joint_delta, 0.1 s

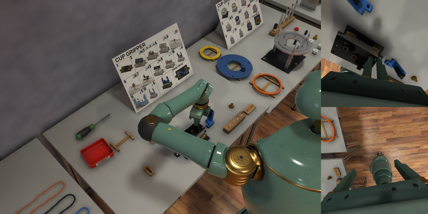R joints 141 84 -111 131 -119 130 -129, 330 -360 233, -1 0 -100, -77 -64 0, 110. L joints 100 52 -97 117 -123 101 82, 437 226 98, 0 0 -100, 75 -66 0, 13. Torso joints 305. Base. Camera -325 598 1184, 63 -17 -76, -26 -97 0

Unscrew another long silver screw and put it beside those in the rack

R501500501500500502499500 L540497455498531468243500 B500500500
